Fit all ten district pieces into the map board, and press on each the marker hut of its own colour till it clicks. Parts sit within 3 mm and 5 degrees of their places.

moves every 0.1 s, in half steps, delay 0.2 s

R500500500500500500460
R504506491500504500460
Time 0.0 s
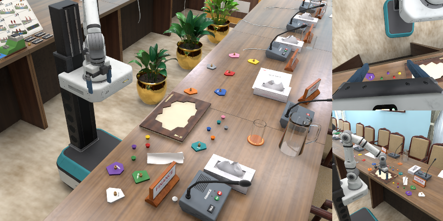C537 R428714579499600500558500582110e410604654

R508516475500508500460
R514528456500514500500
R522538438500522500460
R529550421500530500460
R532560407501536498460
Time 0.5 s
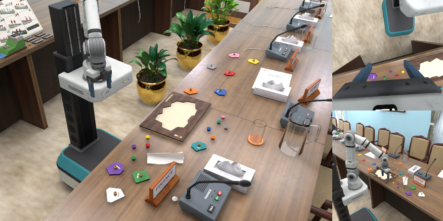C537 R431719571499600500566500575083e413605643

R534566397501542498460
R536568394498546499466
R538568394497548501500
R535566395498548499500
R535566395498548499500
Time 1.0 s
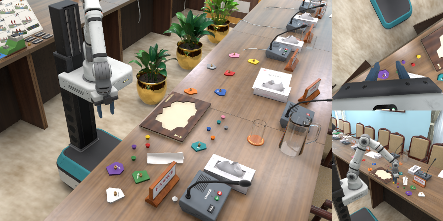C537 R442738542499600501591500542033e422616611

R536568394498548499500
R537566396498544499500
R535564400498542499500
R530558413498536499500
R524552428498528499500
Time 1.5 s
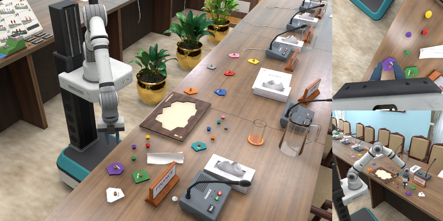C537 R451753518500600501600500506031e430636586

R518544447498520499500
R511538463498516499500
R507528479498510499500
R501520492
R500510500
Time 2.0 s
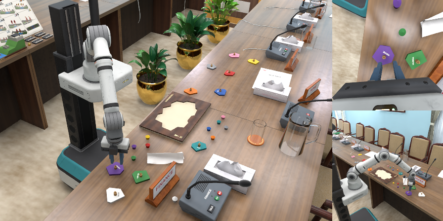C537 R455765505500600500599500487031e433651576

R499504502
R500502500
hold
hold
hold
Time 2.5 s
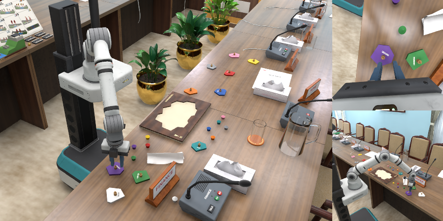C537 R455767505500600500599500487031e434651575

hold
R495502507
R491504511
R487508516
R487512516
R491518511
R494522504
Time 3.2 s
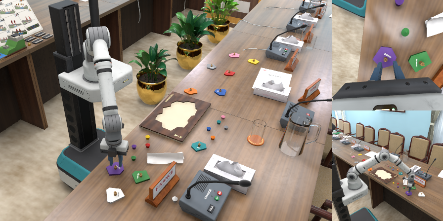C537 R453768508500600500599500487031e433650576

R497526503
R499524502
R500518500
R500510500
R500504500
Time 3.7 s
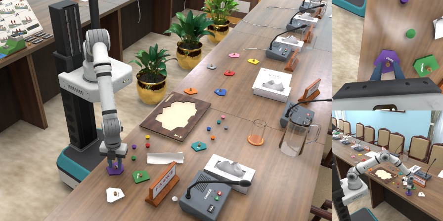C537 R452774508500600500599500487031e433653574

hold
R500500500500500500470
hold
hold
hold
hold
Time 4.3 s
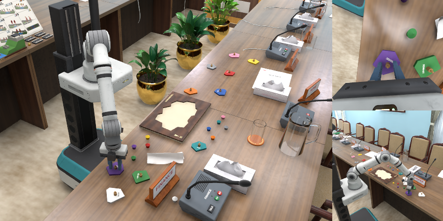C537 R452775508500600500599500487022e433653574

hold
hold
hold
R500482500500498500500
R501462503500494500500
R509440510500482500500
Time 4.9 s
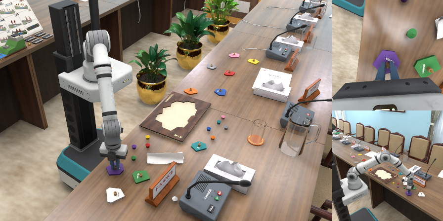C537 R452775508500600500599500487012e433653574

R518430525500470500500
R540434549500458500500
R558450574500450500500
R571474590501442503500
R573490596502438501500
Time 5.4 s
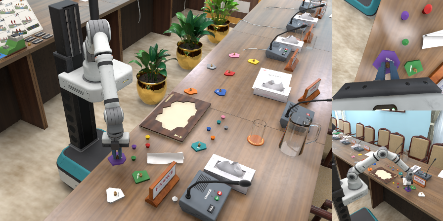C537 R458759516500600500599500513012e435640585

R574498598500436500500
R576498599501436498500
R576498599500434500500
R575500596500434500500
R575500596502434501500
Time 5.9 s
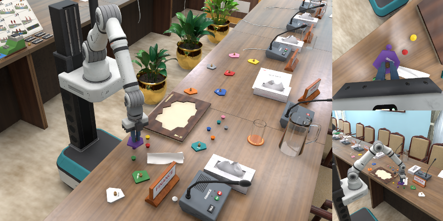C537 R477757541500600500576500565012e445631599

R576498597503436499500
R576500597501436498500
R574500598501438498500
R572502593500442500500
R568508587500448500500
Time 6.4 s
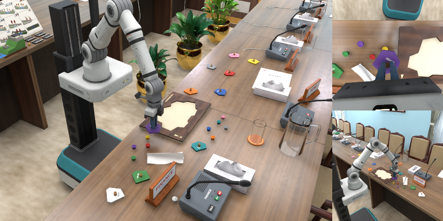C537 R497757567500600499526501596012e456628612

R556520573500458500500
R541530556503468499500
R525536532503478499500
R512536514501488498500
R503528503
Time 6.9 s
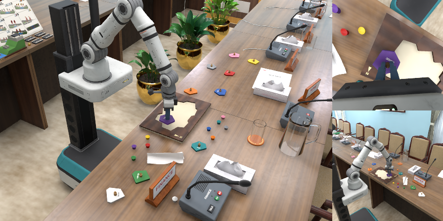C537 R511762587500600500487500599012e465631619

R500518500500498500500
R498508499
R500504500
hold
R500500500
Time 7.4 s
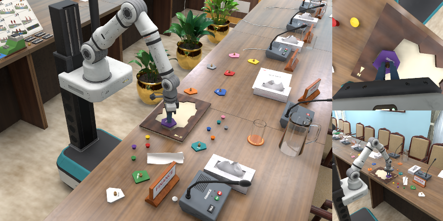C537 R512768587500600500483500599012e468633617

hold
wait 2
R503500499
R505500498
R506502496
R503504497
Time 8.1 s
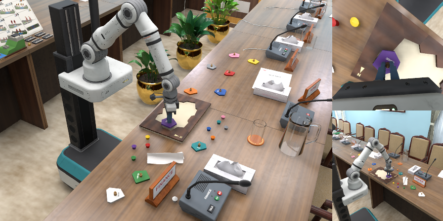C537 R513768587500600500483500599012e468634617

R503510499
R502514501
R500512500
R500508500
R498506499
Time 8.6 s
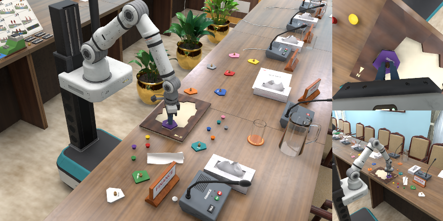C537 R513771587500600500483500599012e470636616

R499506497
R499504497
R498504499
R500502500
hold
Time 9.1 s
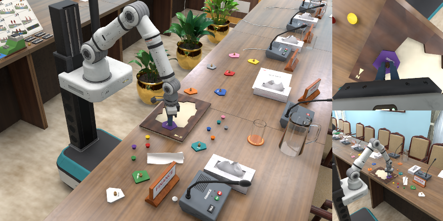C537 R513772586500600500483500599012e470636615

hold
R500500500500498500518
hold
R500500500500500500500
hold
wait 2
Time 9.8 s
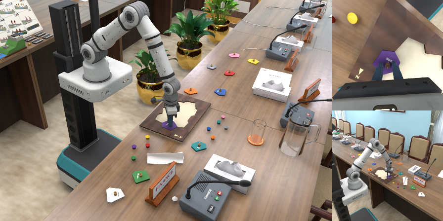C537 R513772586500600500483500598030e470637615

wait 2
R500482500
R499462497
R492444484500498500500
R486438462500496500500
R474452426500494500500
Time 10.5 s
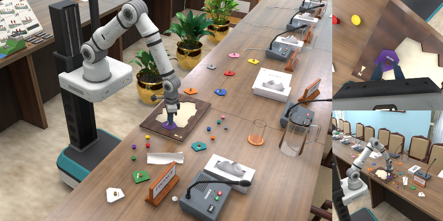C537 R513765585500600500482500598030e467633617

R463472398500494500500
R456490382500492500500
R455498379500492500500
R454500381498492499500
R455500379497492501500
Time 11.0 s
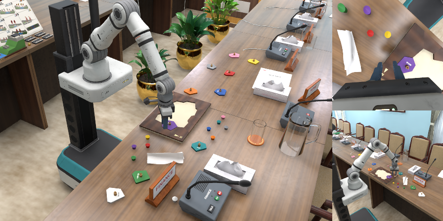C537 R504758559500600501476499597030e458633606

R455500379499490502500
R456500377500490500500
R455500379498492499500
R454500381498492499500
R457502385497492501500
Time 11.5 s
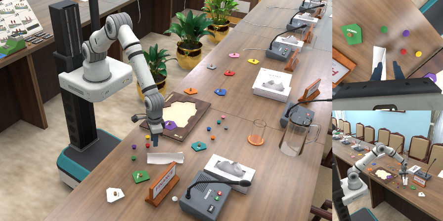C537 R492758527500600501468500595030e452644590

R461508391497492501500
R467516408498494499500
R473524426500496500500
R483530452500496500500
R491534475
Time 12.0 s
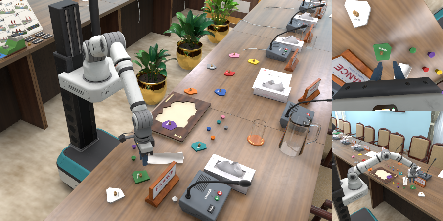C537 R483761501500600501462499593030e447660576

R497528492
R499518497
R500510500
hold
hold
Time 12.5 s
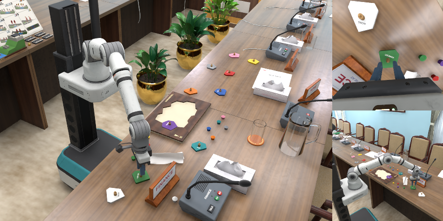C537 R482767498500600500461500592030e447666573

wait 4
R499506502
R497512501
R497518501
R497522501
R499524502
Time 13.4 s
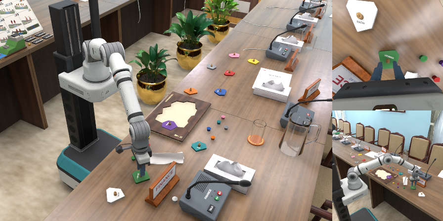C537 R481770498500600500461500592030e447667572

R500522500
R500514500
R500508500
hold
hold
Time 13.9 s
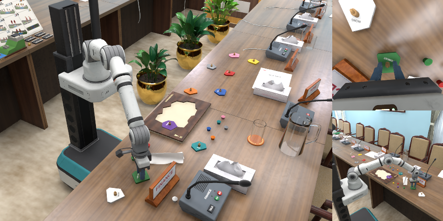C537 R481774498500600500461500592030e448670571

R498500499498500499470
hold
R499498502500500500500
hold
hold
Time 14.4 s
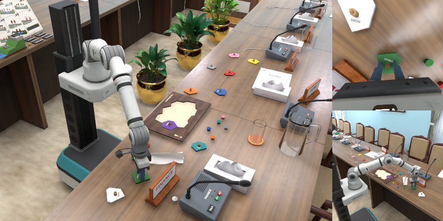C537 R481775498500600500461501592024e448669571

R500500500
hold
hold
R500482500
R501460503
R505436513500502500500
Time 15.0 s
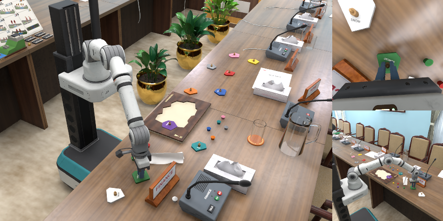C537 R481774498500600500461500592012e448669572

R515428532500506500500
R529436564500508500500
R543454594502508501500
R551476612502508501500
R555492618502510501500
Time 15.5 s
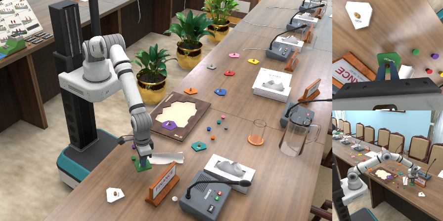C537 R487758511500600499466501594012e449652581

R554498620500510500500
R554498620500510500500
R554498620502512501500
R554500620502512501500
R554500620503510499500
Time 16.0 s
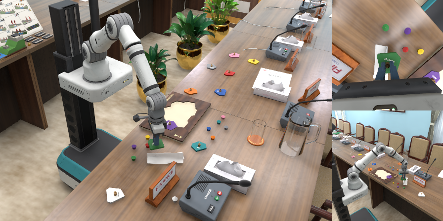C537 R499757539500600499474501596012e456639598

R554498620501510498500
R555498618500512500500
R555500618502512501500
R555500618503510499500
R554498620503510499500
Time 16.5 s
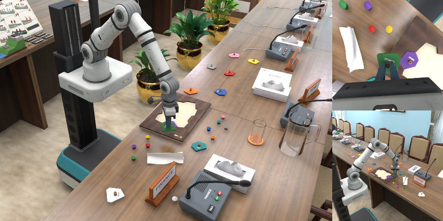C537 R513757570500600499484501599012e464632614

R554498620502510501500
R554500620500510500500
R555500618501510498500
R555500618503510499500
R552502615502510501500
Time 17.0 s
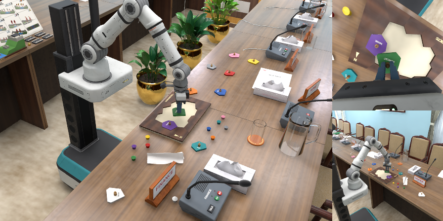C537 R527757602500600499493501600012e471630630

R548508607500508500500
R541520589501506498500
R530532567503506499500
R519540538
R508538516500502500500
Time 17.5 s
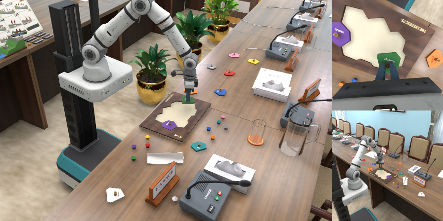C537 R539760629500600499501501600012e479634643

R502530505
R500518500
R500508500
R498504499
hold
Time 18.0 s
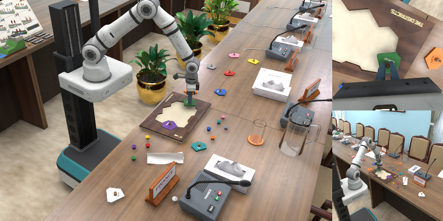C537 R541768633500600500503500600012e483638644

hold
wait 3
R500500500
R500502500
hold
R500504500
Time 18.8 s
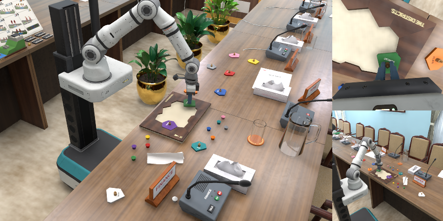C537 R541769633500600500503500600012e483638644

R500506500
R500508500
R502508501
R502510501
R501508503
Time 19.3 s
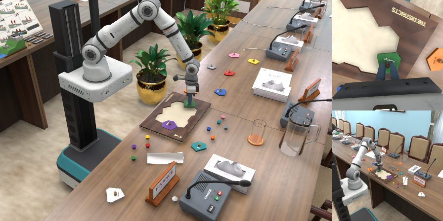C537 R541770633500600500503500600012e484639643

R499506502
hold
hold
R500500500500500500518
hold
hold
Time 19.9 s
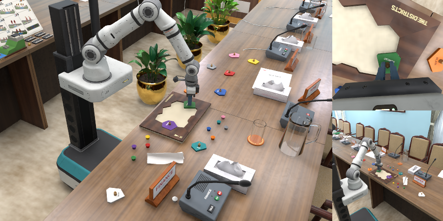C537 R541772633500600500503500600012e485640643

hold
hold
hold
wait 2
R500482500
R502462501
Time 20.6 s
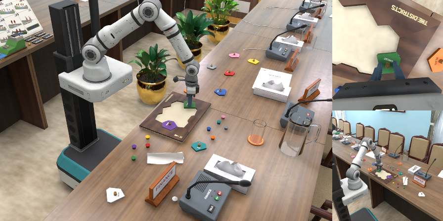C537 R541772633500600500503500600030e485640643

R512444512
R530440526
R558454548502498501500
R581474566502496501500
R593490578500496500500
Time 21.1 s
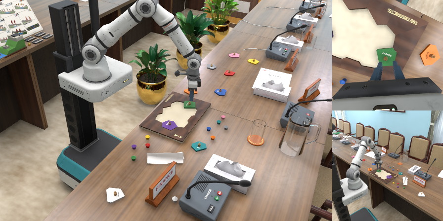C537 R546760637500600500503500600030e482636647

R597498580500496500500
R597500580500494500500
R597502580
R593504578501496498500
R586506573501496498500
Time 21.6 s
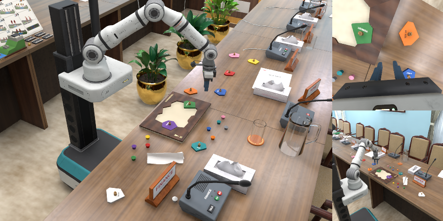C537 R573758659499600499498501600030e494651658

R574514561501496498500
R558524548
R537532531501498498500
R520534515
R508528506
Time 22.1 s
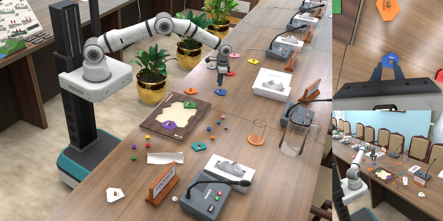C537 R589762673500600500496500600030e503672666

R502518501
R500508500
R498504499
hold
R500500500
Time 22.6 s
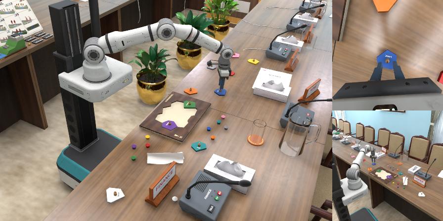C537 R591767675500600500495500600030e505675666

hold
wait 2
R500504500
R500512500
R501520498
R501522498
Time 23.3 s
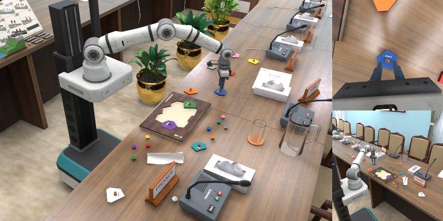C537 R591768675500600500495500600030e505676666

R500522500
R498522499
R498516499
R500508500
hold
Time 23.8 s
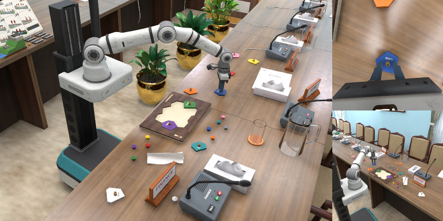C537 R591774674500600500495500600030e506679666

hold
R500500500500500500470
hold
hold
hold
hold
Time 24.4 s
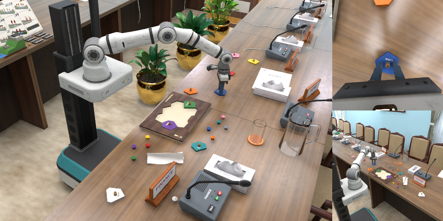C537 R591775674500600500495500600023e506680666

hold
hold
hold
R498482499
R496460498
R489436489500502500500
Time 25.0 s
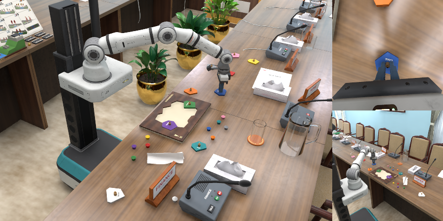C537 R591775674500600500495500600012e506679666

R479428474
R460436446500504500500
R438452420502506501500
R425474404501506503500
R421490400499506502500
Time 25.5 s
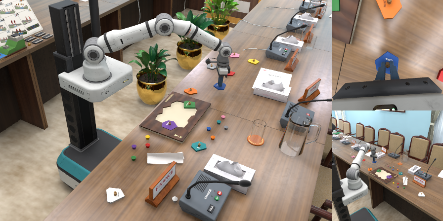C537 R585759666501600500497500600012e499660660

R421500400497506501500
R419498399498506499500
R420498397500506500500
R420498397499506502500
R421500400499506502500
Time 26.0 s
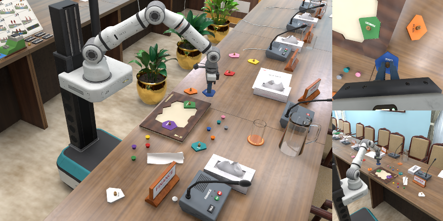C537 R564757640501600500503500600012e488643647

R421498400499506502500
R421498400499506502500
R421500400500506500500
R424504403498506499500
R428508409497506501500
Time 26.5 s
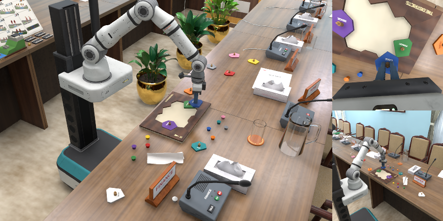C537 R544757613500600501508499600012e478635633

R440520425499504502500
R455532442
R473540465500502500500
R488538486
R498528499
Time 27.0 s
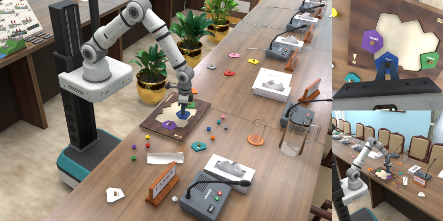C537 R528764592500600501512499599012e473636622

R500518500
R500510500
hold
hold
hold
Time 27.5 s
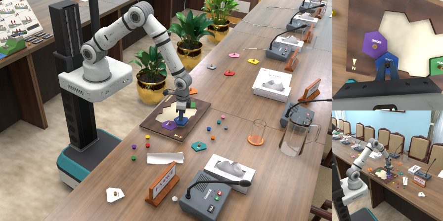C537 R527768592500600500512500599012e475639620

R500500500
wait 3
R500502500
hold
R500504500500502500500
R500504500
R500506500
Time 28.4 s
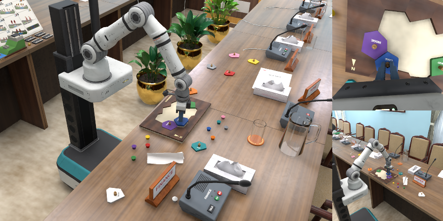C537 R527769592500600500513500599012e476639620

R500508500
R501510498
R501510498
R501506498
R501504498
